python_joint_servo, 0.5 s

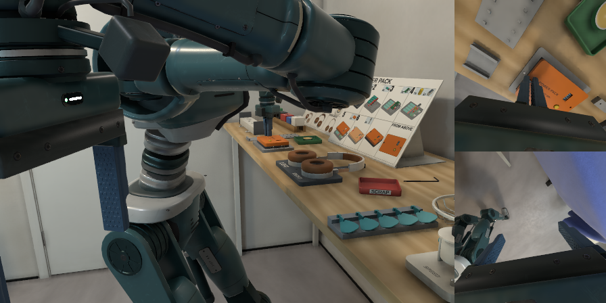R joints 88 18 73 113 85 107 48, 164 -571 1075, 0 0 -100, 0 -100 0, 110. L joints 60 118 -103 75 118 -57 -3, 81 727 896, 1 0 -100, 76 -65 1, 6. Torso joints 421. Base. Camera 340 -756 1200, -28 93 -24, 96 28 -4
right.servo_j([1.535, 0.318, 1.269, 1.970, 1.478, 1.872, 0.845])
right.gripper.move(0.110)
left.servo_j([1.043, 2.062, -1.789, 1.313, 2.063, -0.991, -0.059])
left.gripper.move(0.006)
torso.move(0.421)
base.move(0.000, 0.000, 0.000)

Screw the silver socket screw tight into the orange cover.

left.servo_j([1.076, 2.066, -1.798, 1.312, 2.040, -1.007, -0.270])
left.gripper.move(0.005)
